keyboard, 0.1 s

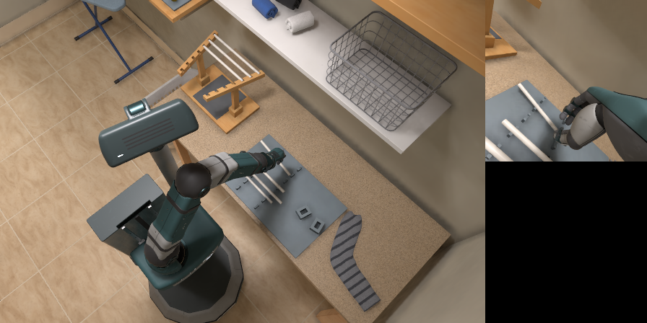R 94 1379 610, 0 100 0, 73 0 68, 21, tips 15 29 124, 21 65 125, 4 65 125. Base. Camera 1531, -2 91 41, 100 3 0

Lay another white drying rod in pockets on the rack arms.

> a8 f18 s8
